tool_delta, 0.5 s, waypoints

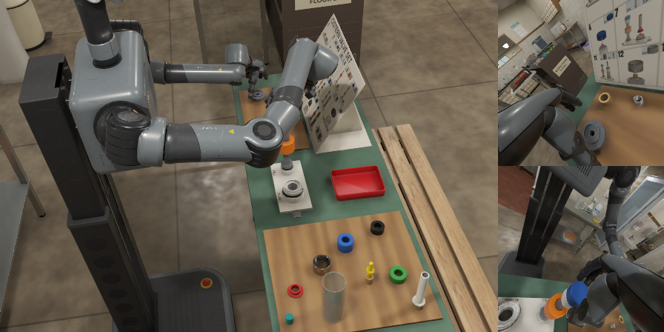R 23 1068 1276, 0 100 1, -93 0 38, 53, tips 17 12 124, 27 81 125, 6 82 125, -13 40 67. L -68 1252 1672, 0 100 0, -39 0 -92, 96, tips 17 13 122, 29 -106 123, 6 -107 124, -13 -41 67. Base. Camera 1310, -5 70 71, 100 8 0

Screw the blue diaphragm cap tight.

R500500500501500505470t500512500i499489500m500488499r500500499 L500499501t500500500i500500500m500500500r500500500 B500500500
